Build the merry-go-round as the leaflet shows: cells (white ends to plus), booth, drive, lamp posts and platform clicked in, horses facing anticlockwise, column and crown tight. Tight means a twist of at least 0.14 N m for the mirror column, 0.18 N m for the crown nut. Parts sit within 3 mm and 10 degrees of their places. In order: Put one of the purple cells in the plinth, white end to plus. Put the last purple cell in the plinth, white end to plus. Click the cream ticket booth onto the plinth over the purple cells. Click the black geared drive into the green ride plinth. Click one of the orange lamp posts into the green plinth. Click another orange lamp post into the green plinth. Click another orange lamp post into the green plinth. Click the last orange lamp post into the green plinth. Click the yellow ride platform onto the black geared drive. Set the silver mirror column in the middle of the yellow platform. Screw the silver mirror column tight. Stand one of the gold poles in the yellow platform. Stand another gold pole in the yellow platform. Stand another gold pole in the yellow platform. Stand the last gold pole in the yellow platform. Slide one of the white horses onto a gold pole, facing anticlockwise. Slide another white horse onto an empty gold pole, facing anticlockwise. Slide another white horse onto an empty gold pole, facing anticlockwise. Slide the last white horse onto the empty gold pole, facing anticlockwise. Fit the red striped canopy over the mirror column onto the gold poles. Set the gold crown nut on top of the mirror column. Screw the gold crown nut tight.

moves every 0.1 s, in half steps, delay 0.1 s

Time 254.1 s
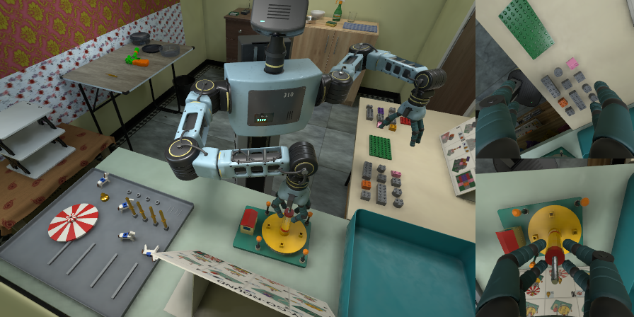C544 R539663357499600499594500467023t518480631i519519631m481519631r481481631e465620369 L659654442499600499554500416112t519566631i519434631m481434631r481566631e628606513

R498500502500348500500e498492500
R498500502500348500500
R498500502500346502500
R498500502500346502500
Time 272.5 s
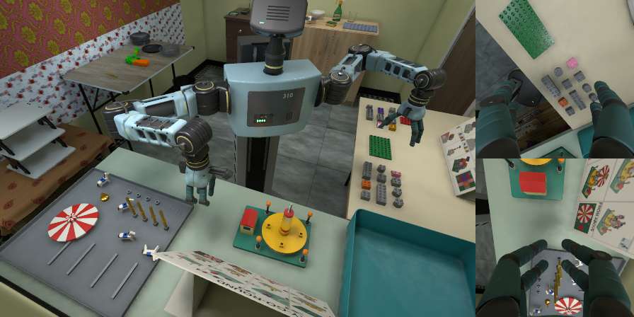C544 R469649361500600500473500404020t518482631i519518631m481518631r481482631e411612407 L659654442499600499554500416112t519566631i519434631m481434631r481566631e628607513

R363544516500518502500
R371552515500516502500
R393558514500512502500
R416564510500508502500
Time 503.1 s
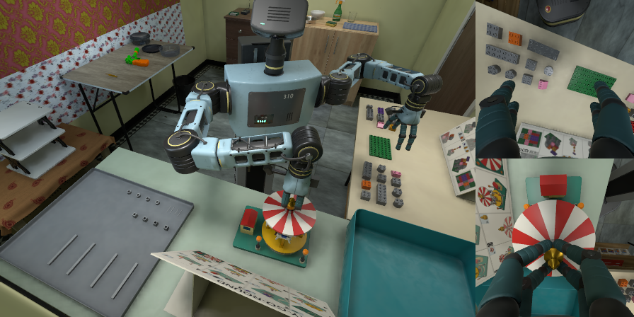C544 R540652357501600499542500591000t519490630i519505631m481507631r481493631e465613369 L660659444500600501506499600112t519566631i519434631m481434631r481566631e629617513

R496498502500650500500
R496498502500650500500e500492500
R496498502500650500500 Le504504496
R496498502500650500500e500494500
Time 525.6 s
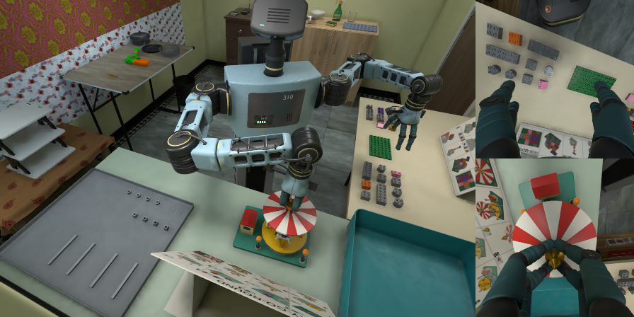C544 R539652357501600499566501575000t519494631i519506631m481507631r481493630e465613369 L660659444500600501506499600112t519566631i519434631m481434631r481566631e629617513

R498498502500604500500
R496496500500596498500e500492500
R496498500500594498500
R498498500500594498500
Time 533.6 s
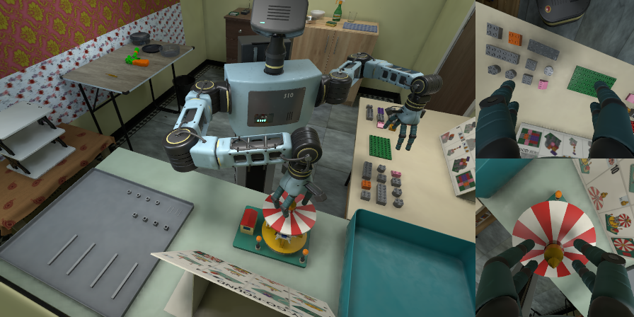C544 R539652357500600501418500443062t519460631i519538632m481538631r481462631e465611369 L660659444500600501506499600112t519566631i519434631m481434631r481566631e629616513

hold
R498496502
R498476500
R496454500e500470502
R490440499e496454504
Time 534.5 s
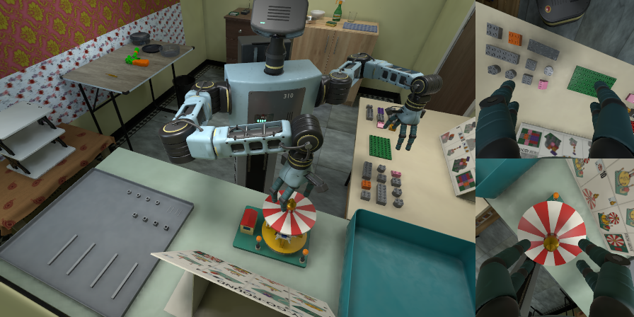C544 R537642357500600501418500443069t519457631i519542631m481543631r481458631e463604370 L660659444500600501506499600112t519566631i519434631m481434631r481566631e629616513

R374468509e393476540
R366474508
R364480508
R364488510
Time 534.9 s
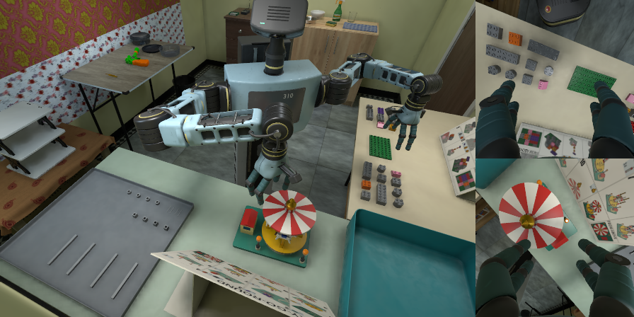C544 R519636358501600500418501443069t519457631i519542631m481543631r481458631e446599375 L660659444500600501506499600112t519566631i519434631m481434631r481566631e629616513

R368494509
R390500508
R416502508
R450502506
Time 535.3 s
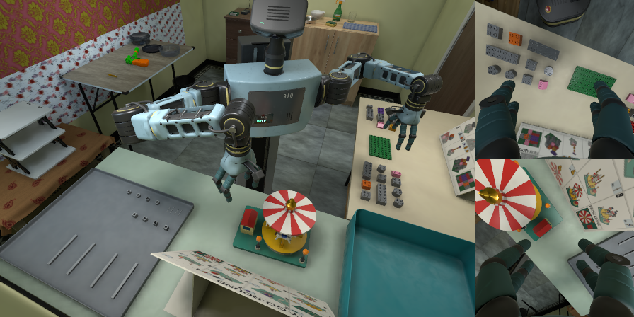C544 R499634358501600500418501443069t519457631i519542631m481543631r481458631e430602385 L660659444500600501506499600112t519566631i519434631m481434631r481566631e629616513

R474502506
R488500505
R494500502
hold
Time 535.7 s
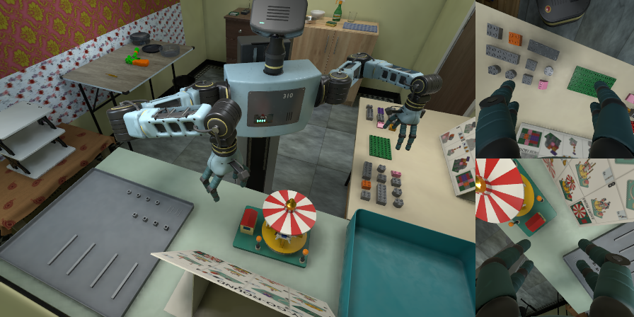C544 R492635359500600501418501443069t519457631i519542631m481543631r481458631e425603388 L660659444500600501506499600112t519566631i519434631m481434631r481566631e629616513

hold
hold
hold
B496500500
B484500500
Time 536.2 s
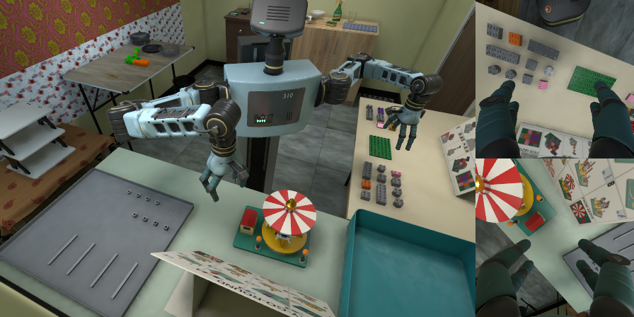C544 R492635359500600501418500443069t519457631i519542631m481543631r481458631e425603389 L660659444500600501506499600112t519566631i519434631m481434631r481566631e629616513

B468500500
B454500500
B446500500
B446500500
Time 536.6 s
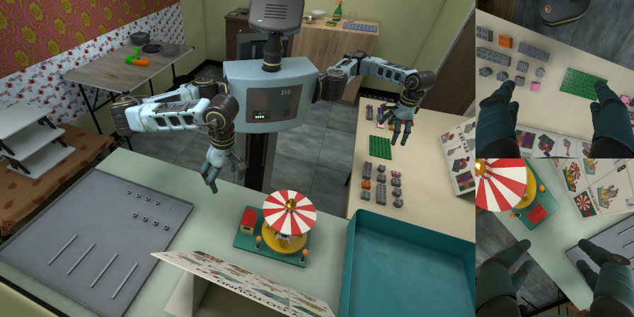C544 R490635369500600501418501443069t519457631i519542631m481543631r481458631e423603400 L658659455500600501506499600112t519566631i519434631m481434631r481566631e626616524

B452500500
B465500500
B481500500
hold
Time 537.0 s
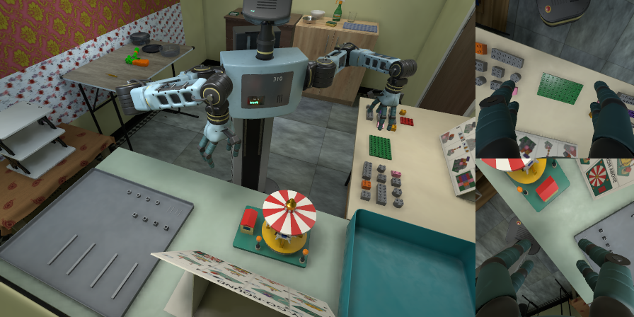C544 R487634391500600501418500443069t519457631i519542631m481543631r481458631e420604419 L655658476500600500506500600112t519566631i519434631m481434631r481566631e624616543

hold
hold
hold
hold
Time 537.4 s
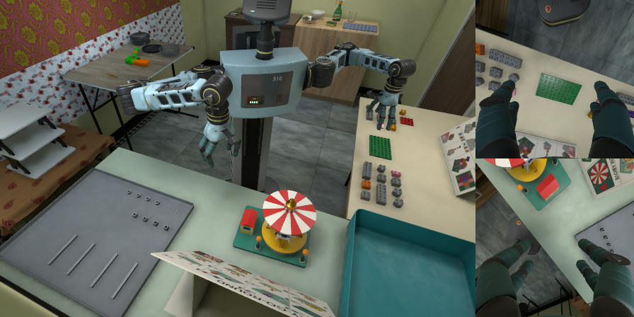C544 R487635390500600501418500443069t519457631i519542631m481543631r481458631e420604420 L655659476500600501506499600112t519566631i519434631m481434631r481566631e624616544

hold
hold
R498500500
hold
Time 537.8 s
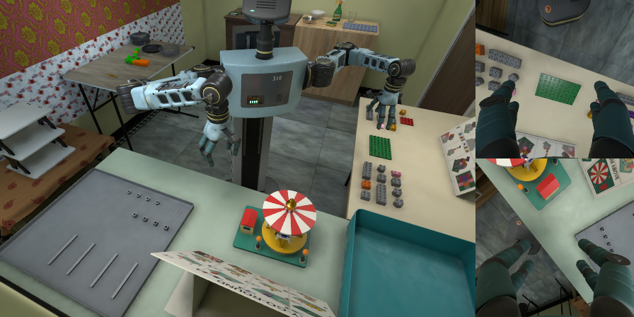C544 R487635391500600501418500443069t519457631i519542631m481543631r481458631e420603420 L654659476500600501506499600112t519566631i519434631m481434631r481566631e624616544

hold
R520506503492498501500t500498500i500503500m500502500r500497500
R544516503482494501500t500486500i500514500m500514500r500485500
R566532503470490502500t500477500i500523500m500522500r500478500
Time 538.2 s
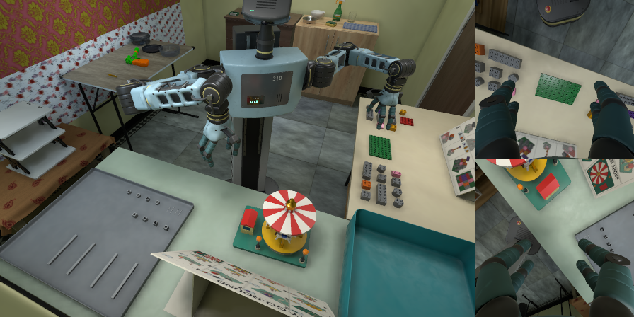C544 R487635391500600500418500443070t519457631i519543631m481543631r481457631e420603420 L654659476500600501506499600112t519566631i519434631m481434631r481566631e624616544

R575544507460486503500m500520500r500480500
R575552511454484503500
R573558513452482503500
R569560515452482503500
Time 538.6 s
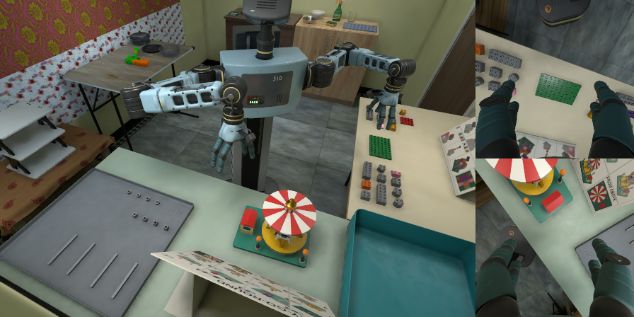C544 R500642391498598478422485439112t519434631i519565631m481565631r481435631e427604414 L655659476500600501506499600112t519566631i519434631m481434631r481566631e624616544

R565562515452482503500m500501500
R561564516452482501500e554512466
R561568514452482501500
R561572516452482501500
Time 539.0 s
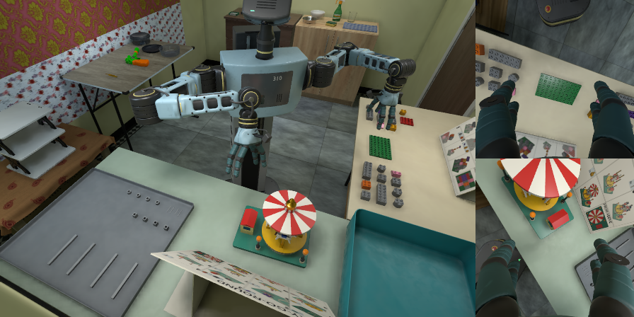C544 R509651393499590456428469438112t519434631i519566631m481566631r481434631e433606410 L655659476500600501506499600112t519566631i519434631m481434631r481566631e624616544

R563576518452482503500
R563580514450482504500
R567586507452482501500e612542466
R574592497454482501500
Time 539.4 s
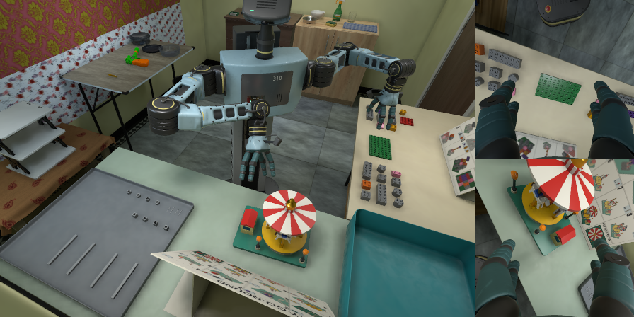C544 R519663394502575434435451442112t519434631i519566631m481566631r481434631e447610404 L655659476501600501506499600112t519566631i519434631m481434631r481566631e624616544

R579596486460484501500e609566486
R569582483472488500500e578574496
R551562484e542574505
R527538490e513556507
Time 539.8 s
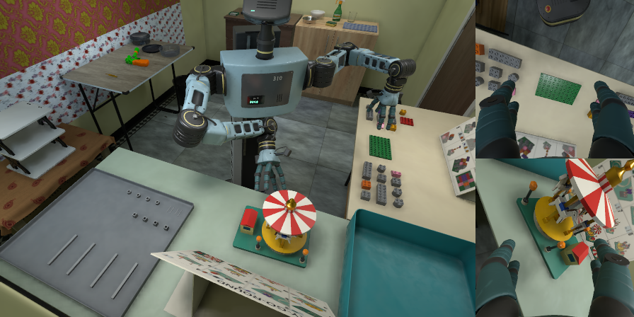C544 R532677392508559419440438450112t519434631i519566631m481566631r481434631e465620401 L655659476500600501506499600112t519566631i519434631m481434631r481566631e624616544

R510520493498498500500e498538506
R500508496e492522505
R498502496
hold
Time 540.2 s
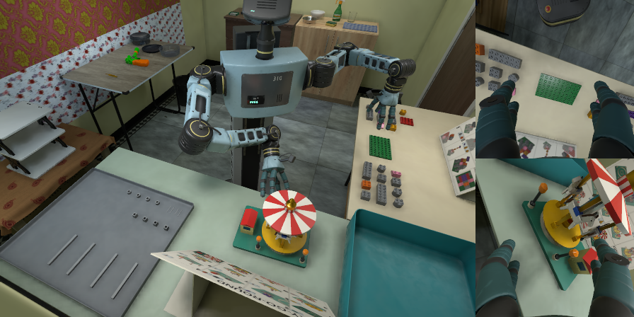C544 R535682391509557418440437450112t519434631i519566631m481566631r481434631e466627402 L654659476500600501506499600112t519566631i519434631m481434631r481566631e624616545

hold
hold
hold
R500500496
R501500488
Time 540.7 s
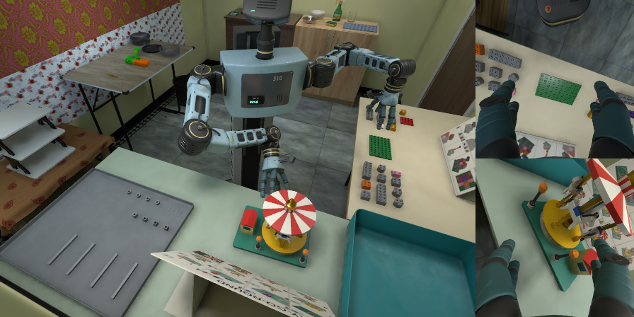C544 R535682391509557418440437450112t519434631i519566631m481566631r481434631e466628402 L655659476500600501506499600112t519566631i519434631m481434631r481566631e624616545

R502502478
R504504472
R504506474
R505506482
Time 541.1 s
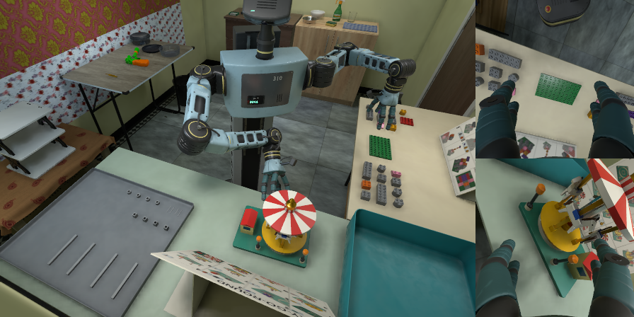C544 R536683387509557418440437450112t519434631i519566631m481566631r481434631e465628402 L655659476500600501506499600112t519566631i519434631m481434631r481566631e624616545

R505502490
R508500495
R508500497
R508500497
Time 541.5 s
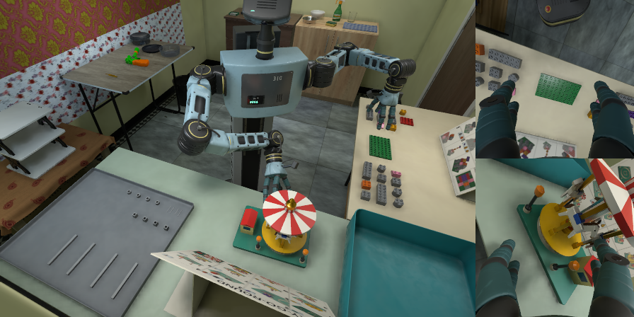C544 R538684385509557418440437450112t519434631i519566631m481566631r481434631e465628402 L655659476500600501506499600112t519566631i519434631m481434631r481566631e624616545

R506500500
R504498500
R502498500
hold
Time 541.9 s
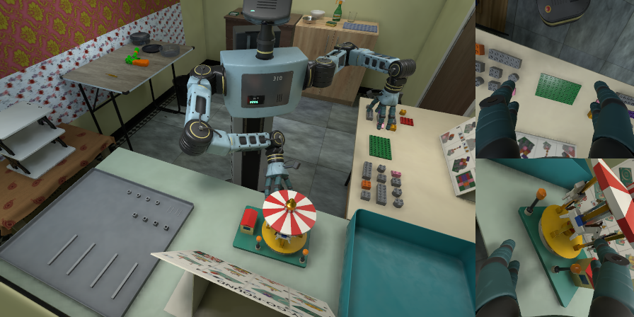C544 R539684384509557418440437450112t519434631i519566631m481566631r481434631e466628402 L655659476500600501506499600112t519566631i519434631m481434631r481566631e624616545

R500500500
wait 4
R496498502
R494498504e500492498
R491496509
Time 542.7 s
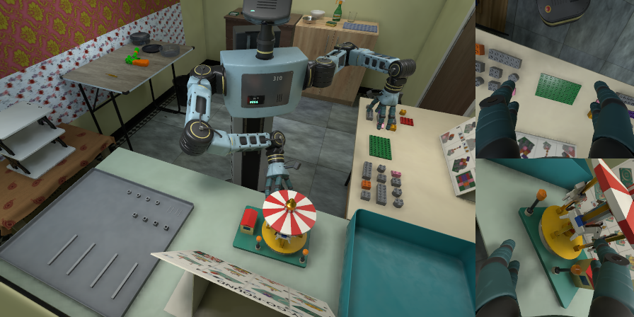C544 R539684384509557418440437450112t519434631i519566631m481566631r481434631e467628402 L655659476500600501506499600112t519566631i519434631m481434631r481566631e624616545

R489496513
R488492525
R491490539
R507486548496500502500
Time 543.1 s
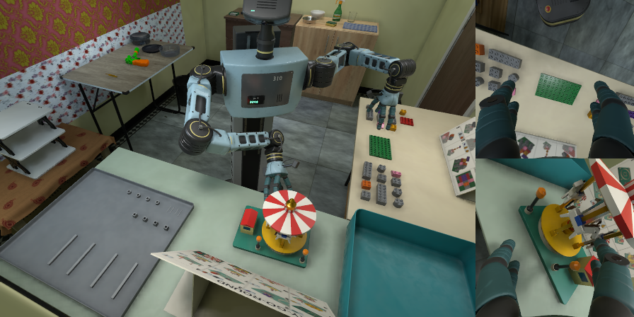C544 R538683386509557418440437450112t519434631i519566631m481566631r481434631e466627402 L655659476500600501506499600112t519566631i519434631m481434631r481566631e624616545

R528482550490498507500e558510504
R557482540485496509500e589508508
R582486528481494511500e605504513
R597490507481494511500
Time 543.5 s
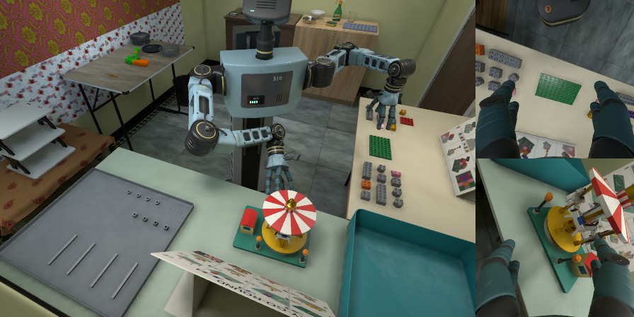C544 R541681393508553416442434452112t519434631i519566631m481566631r481434631e473629402 L654659476500600501506499600112t519566631i519434631m481434631r481566631e624616544

R599492487481494511500
R594496465483496509500
R585500448486496507500
R573504431490496505500e551496518
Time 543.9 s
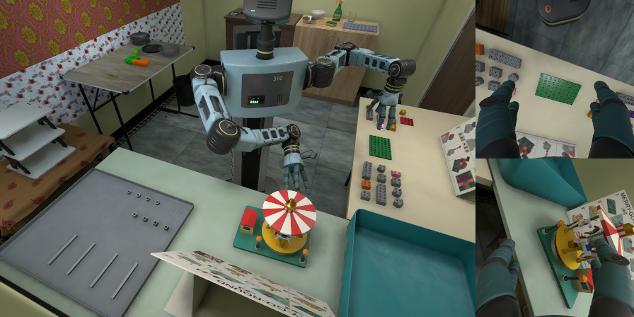C544 R557680392507545411448425458112t519434631i519566631m481566631r481434631e489630406 L655659476500600501506499600112t519566631i519434631m481434631r481566631e624616544

R559506422492496503500e535494514
R539506429e523496508
R522506446498496500500e510496503
R508504467
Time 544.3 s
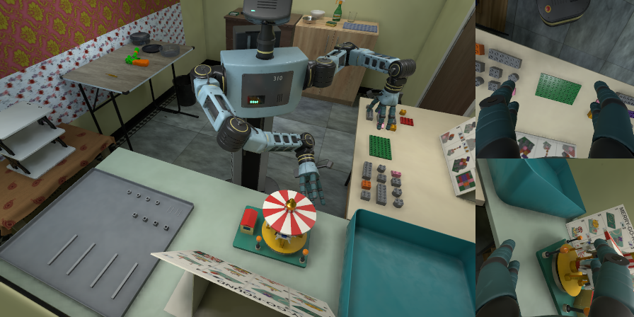C544 R568681381507540409451422462112t519434631i519566631m481566631r481434631e496630409 L655659476500600501506499600112t519566631i519434631m481434631r481566631e624616545

R501502482
hold
R498500498
R498500500
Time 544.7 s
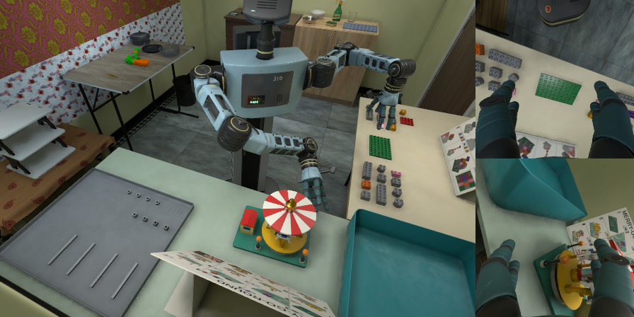C544 R569681377508540409451422461112t519434631i519566631m481566631r481434631e497629409 L655659476500600501506499600112t519566631i519434631m481434631r481566631e623616545

hold
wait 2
R498500498
R496500494
R493502488
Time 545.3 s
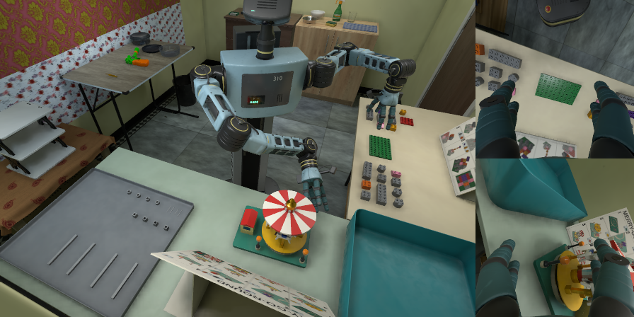C544 R569682377508540409451422461112t519434631i519566631m481566631r481434631e496629409 L655659476500600501506499600112t519566631i519434631m481434631r481566631e624616545

R493502486
R493502486
R493500486
R493500486
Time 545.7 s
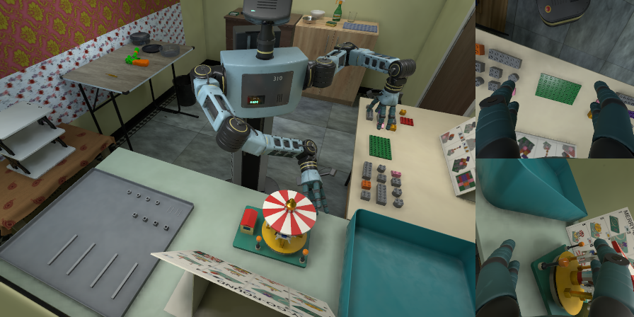C544 R569682374508540409451422461112t519434631i519566631m481566631r481434631e496629409 L655659476500600501506499600112t519566631i519434631m481434631r481566631e624616545

R493500488
R493500490
R493498492
R493496492
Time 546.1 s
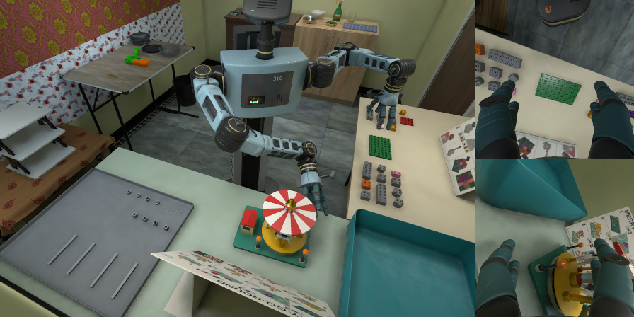C544 R568682372508540409451422461112t519434631i519566631m481566631r481434631e495629408 L655659476500600501506499600112t519566631i519434631m481434631r481566631e624616545

R493496492
R494496494
R494496494
R496496496
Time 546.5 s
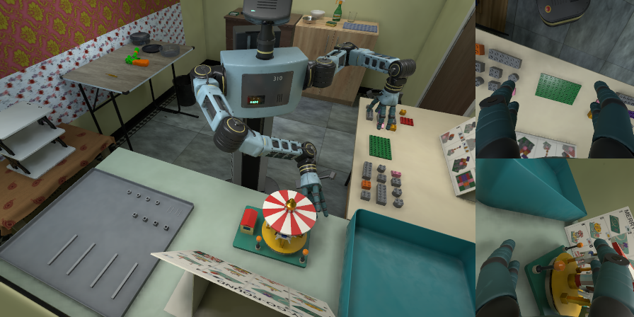C544 R567682371508540409451422461112t519434631i519566631m481566631r481434631e494629408 L655659476500600501506499600112t519566631i519434631m481434631r481566631e624616545

R496496496
R498498498
R498498498
hold
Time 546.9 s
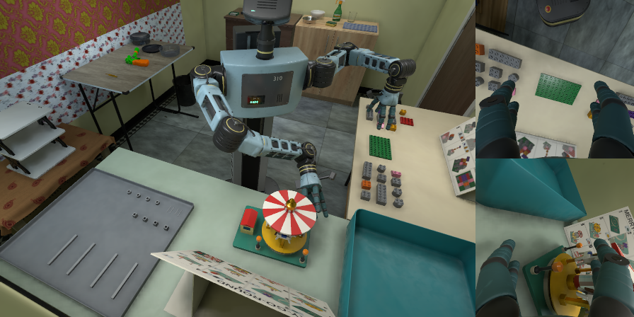C544 R567681370508540409451422461112t519434631i519566631m481566631r481434631e493629407 L655659476500600501506499600112t519566631i519434631m481434631r481566631e624616545

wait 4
R498500502
R498502504m500499500
hold
R500502504
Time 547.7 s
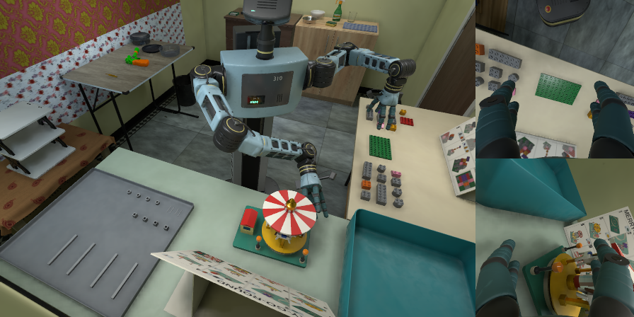C544 R567682370508540409451422461112t519434631i519566631m481566631r481434631e493629408 L655659476500600501506499600112t519566631i519434631m481434631r481566631e624616545

R500500504m500499500
R500500504
R498498504
R498498506m500501500
